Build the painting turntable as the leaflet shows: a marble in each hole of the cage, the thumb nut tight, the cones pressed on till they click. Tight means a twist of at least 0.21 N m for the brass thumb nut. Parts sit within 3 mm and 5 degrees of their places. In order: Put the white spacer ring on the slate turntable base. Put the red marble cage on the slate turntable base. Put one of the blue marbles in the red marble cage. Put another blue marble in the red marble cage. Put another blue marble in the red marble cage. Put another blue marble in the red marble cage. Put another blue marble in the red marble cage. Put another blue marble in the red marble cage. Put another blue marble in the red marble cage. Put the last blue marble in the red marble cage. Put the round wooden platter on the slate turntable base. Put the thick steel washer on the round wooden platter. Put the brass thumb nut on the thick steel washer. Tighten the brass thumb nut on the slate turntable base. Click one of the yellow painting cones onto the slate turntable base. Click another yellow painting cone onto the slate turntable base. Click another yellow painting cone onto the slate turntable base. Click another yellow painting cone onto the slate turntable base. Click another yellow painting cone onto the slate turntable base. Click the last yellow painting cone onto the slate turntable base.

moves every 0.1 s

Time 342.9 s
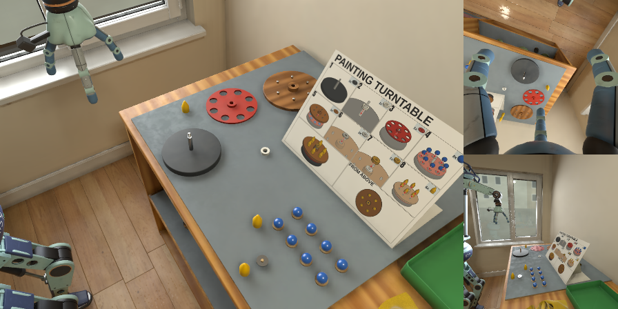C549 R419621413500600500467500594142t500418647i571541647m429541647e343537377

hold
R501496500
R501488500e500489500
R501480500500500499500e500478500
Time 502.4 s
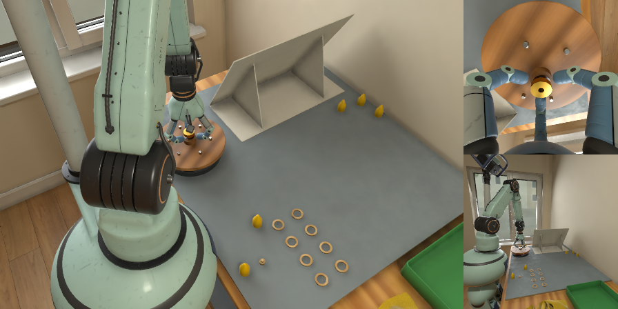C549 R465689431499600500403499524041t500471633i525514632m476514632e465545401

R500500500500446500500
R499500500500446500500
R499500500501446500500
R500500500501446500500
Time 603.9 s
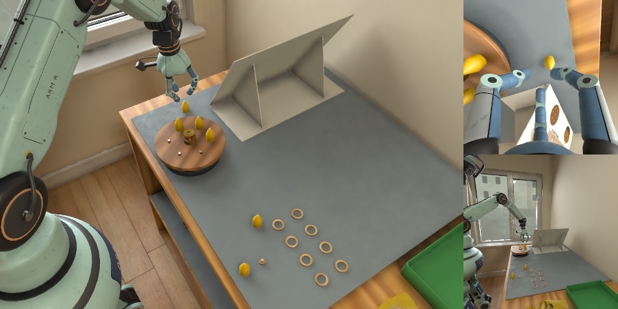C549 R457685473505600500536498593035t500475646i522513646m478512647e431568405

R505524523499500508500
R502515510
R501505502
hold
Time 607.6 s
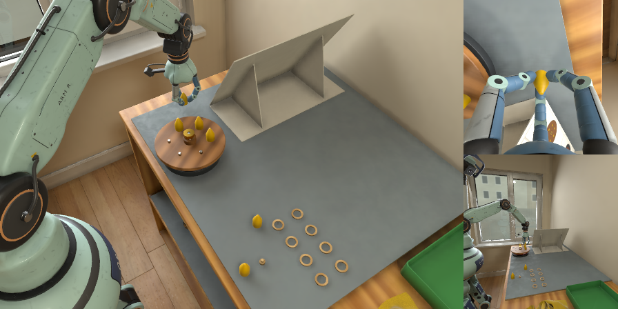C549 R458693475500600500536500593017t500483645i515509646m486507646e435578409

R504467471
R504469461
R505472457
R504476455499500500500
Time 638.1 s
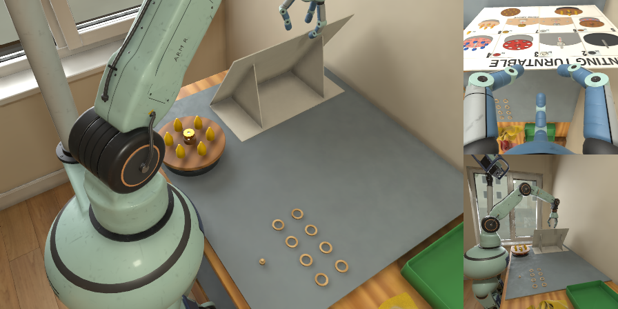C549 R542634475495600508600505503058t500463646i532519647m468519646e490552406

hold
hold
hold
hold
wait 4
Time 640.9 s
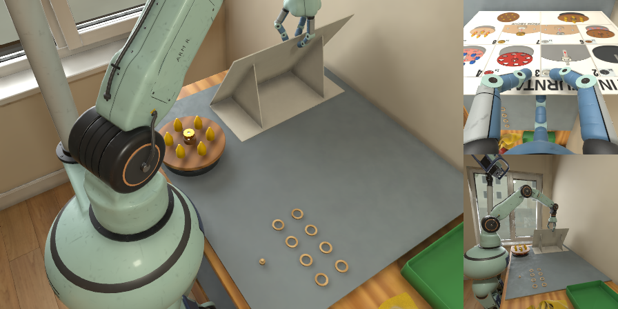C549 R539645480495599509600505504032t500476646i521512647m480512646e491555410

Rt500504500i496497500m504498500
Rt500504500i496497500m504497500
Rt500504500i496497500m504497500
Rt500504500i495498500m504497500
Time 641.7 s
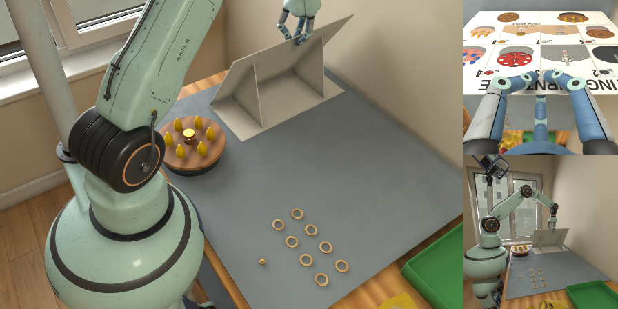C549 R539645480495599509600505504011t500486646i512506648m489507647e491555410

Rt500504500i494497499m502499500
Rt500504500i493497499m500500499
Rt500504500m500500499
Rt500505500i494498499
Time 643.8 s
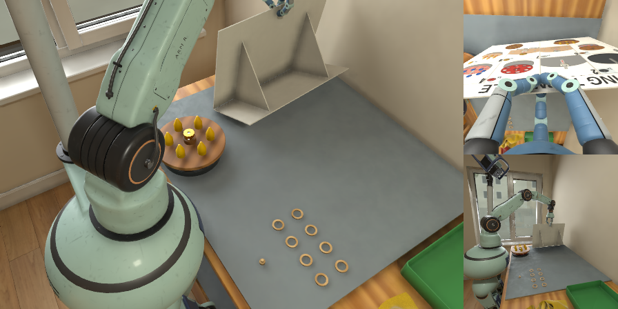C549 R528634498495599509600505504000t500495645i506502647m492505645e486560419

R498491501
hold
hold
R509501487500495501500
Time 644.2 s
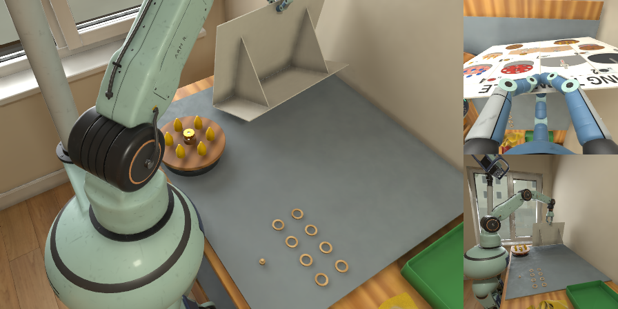C549 R527631499495599509600505504000t500495645i506502647m492505645e486560419

R517502474500490501500
R520502468500488500500
R519501466500486500500
R518501464499484500500
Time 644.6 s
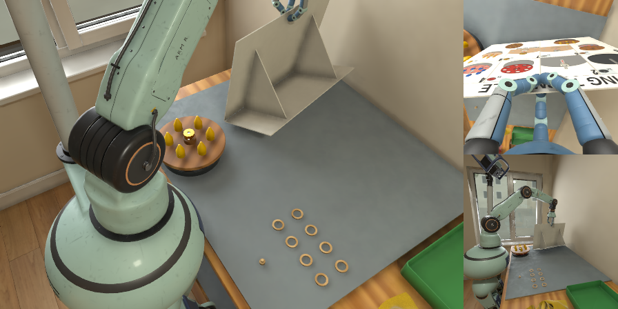C549 R534632488493599508598506518000t500495645i506502647m492505645e488555412

R518500464499483500500
R518499465500483500500
R517498465500483500500
R517499465499482499500
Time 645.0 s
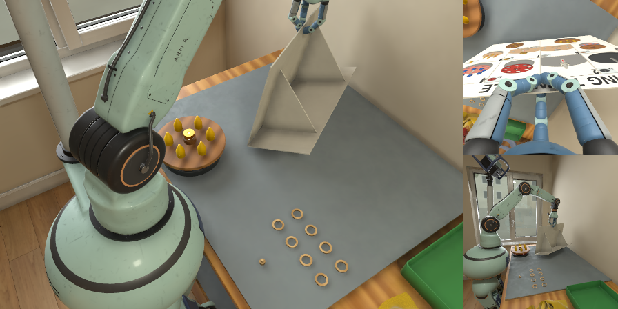C549 R542632470491599506589506546000t500495645i506502647m492505645e491550404

R517500465499482499500
R517500466499483500500
R519499465499483500500
R519498465500482500500
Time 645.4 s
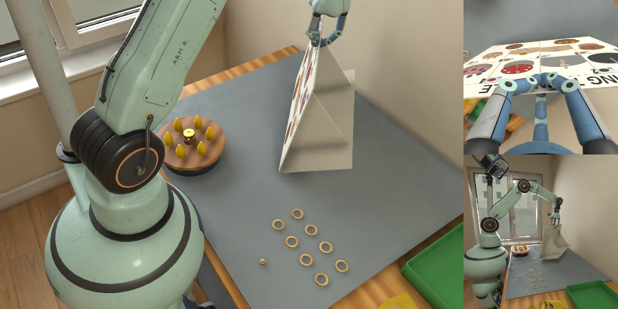C549 R550633455490599503574505567000t500495645i506502647m492505645e493548397

R518498464500482500500
R517499464499482500500
R518499464499482500500
R519499465500483500500
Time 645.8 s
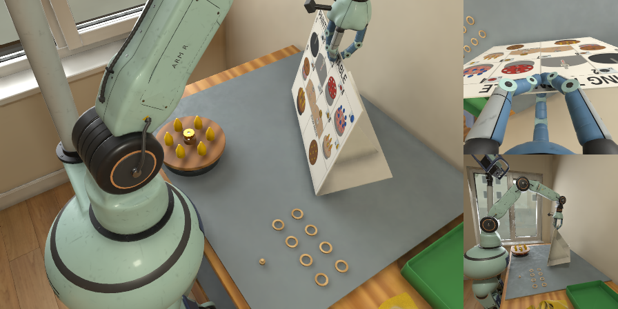C549 R556633441489599500555506583000t500495645i506502647m492506645e495546391

R519499466500483499500
R519499466499482499500
R520499466499482500500
R519499465500482500500
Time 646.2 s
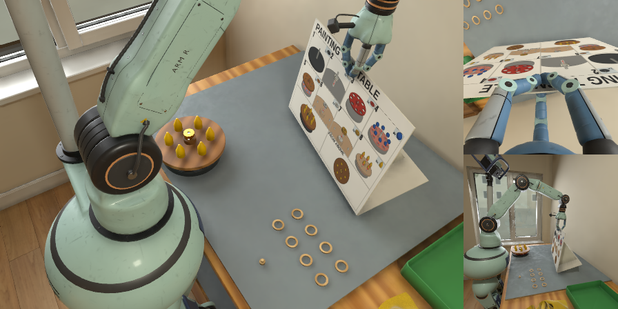C549 R565632423490599497528506596000t500495645i506502647m492506645e498546386

R518498464500483500500
R517499466499484499500
R516503471499485499500
R511510480500489500500
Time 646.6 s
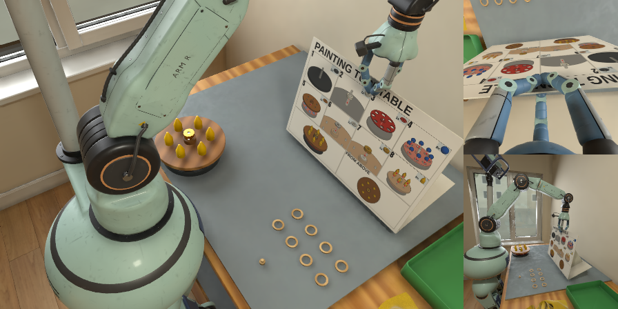C549 R573633409491599495504506600000t500495645i506502647m492506645e501546381

R506515489500495500500
R502511496
R500504499
hold
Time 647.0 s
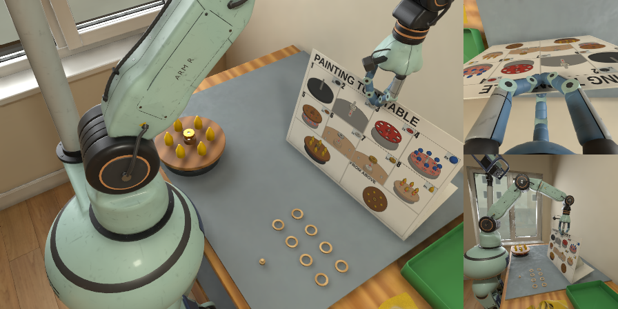C549 R574637406491599494499505600000t500495645i506502647m492506645e503547380

R500501500500499500500
hold
hold
R508505506t500519488i472485476m524485481
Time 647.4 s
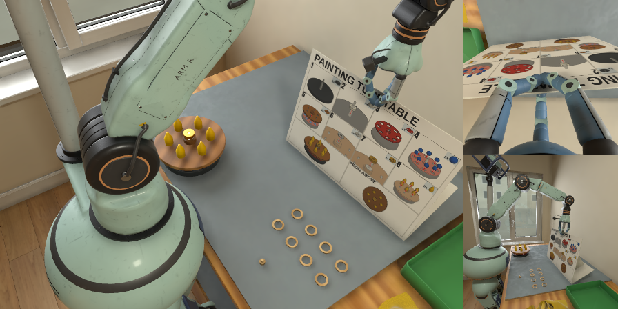C549 R574637406491599494498505600000t500495645i506502647m492506645e503547380

R516509511t500515491i476487482m520487486
R519511513t500512493i479489485m516489489
R519512513t500510495i482491488m514490491
R516513511t500508495i483492489m512491492
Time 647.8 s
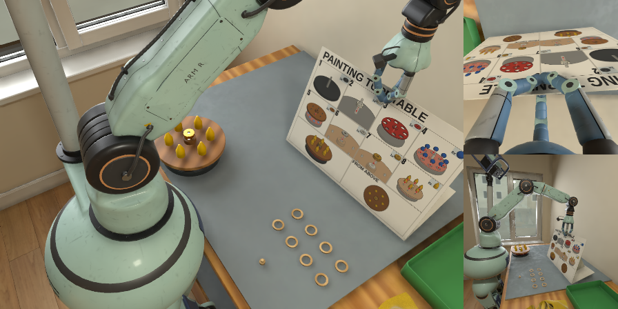C549 R582639411491599494498506600000t500494645i506502647m491506645e510555384

R514513510t500508496i485493490m511492493
R513513509t500507496i485494491
R512511508t500507497i486494492m510493494
R507508504t500506497
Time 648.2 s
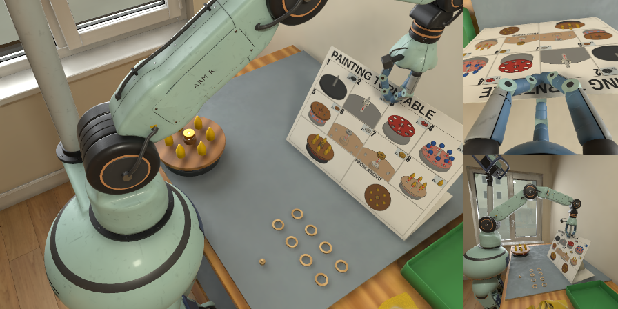C549 R587643415491599494498506600001t500494645i507502647m490507646e515562386

Ri487495493m510492495
Rm509492495
hold
R500504499t500504498i490496495m507494496
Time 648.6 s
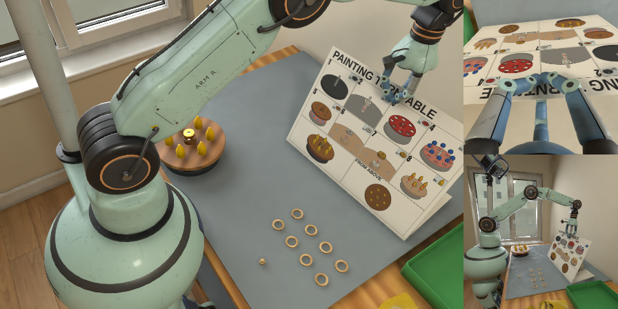C549 R588644415491599494498505600002t500494645i507502647m490507646e516563387

R500503499500500500500t500501499i497499498m503498498
R500503499500499500500t500499500i501500500m499501500
Rt500497500i503502500m497502500
Rt500495500i504502500m496502500
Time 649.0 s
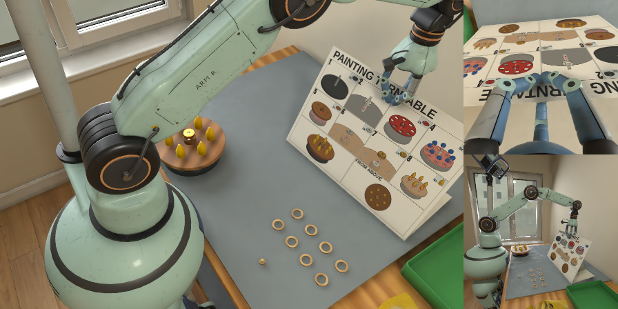C549 R589645415491599494497505600005t500492646i508503648m489508647e516563387

R499499500t500485500i515509499m485507499
R500498501t500473501i524515499m473514498
R504491503t500477501m472514498
R508485506500502500500t500486500i512508500m478511497
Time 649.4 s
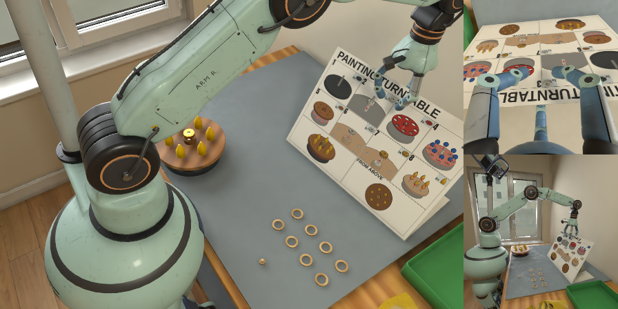C549 R589643416491599494497505600055t500467647i528515647m464521646e516563387

R510481507t500495500m492504499
R509483506m507496501
R505490503i501501500m511494502
Rm510495502
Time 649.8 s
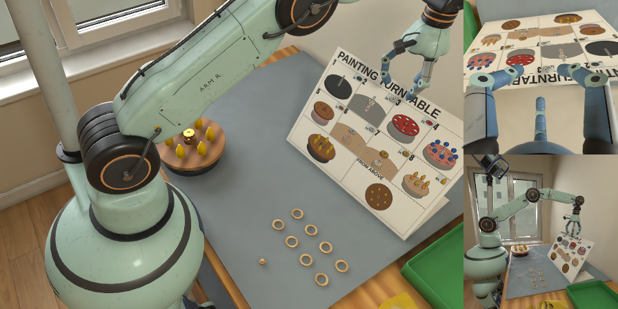C549 R593636418491599494499505600064t500462647i533518647m462522646e518567388

hold
hold
R488493495501500499500
R475485489502500497500
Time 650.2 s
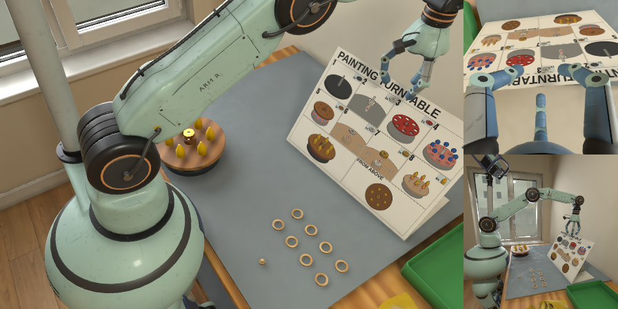C549 R591636418491600495499505600060t500462647i533519647m467519647e516564387

R462479483503500495500
R456481480503500495500
R461484483502500496500
R470488487502500498500
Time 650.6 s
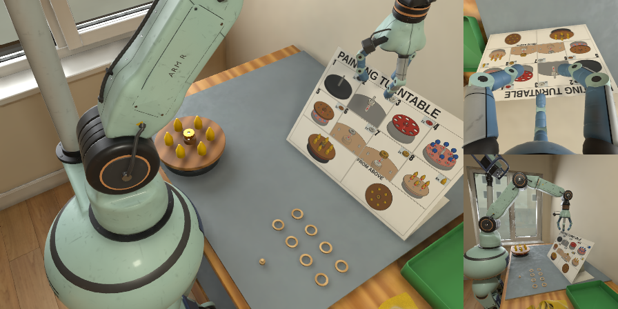C549 R574627410500600499499501600060t500462647i533519647m467519647e497542379

R484495493
hold
R500500500
hold
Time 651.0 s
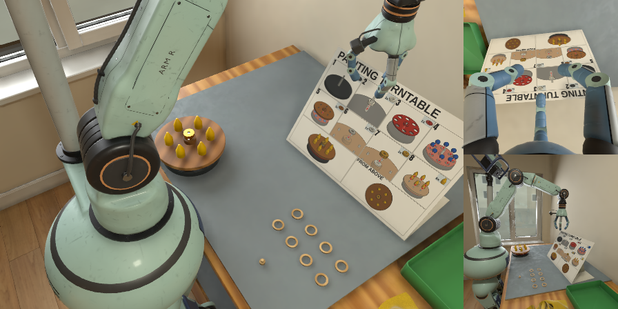C549 R570626409500600500499500600060t500462647i533519647m467519647e492539377

hold
hold
hold
hold
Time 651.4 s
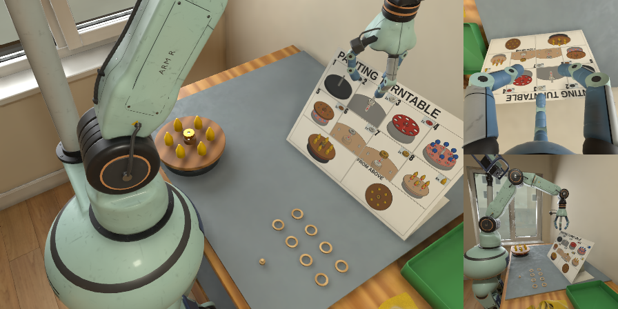C549 R570626409500600500499500600060t500462647i533519647m467519647e493539377

hold
hold
hold
hold
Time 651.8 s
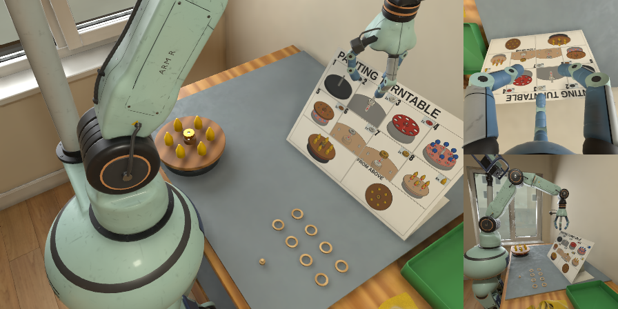C549 R570626409500600500499500600060t500462647i533519647m467519647e493539377

done
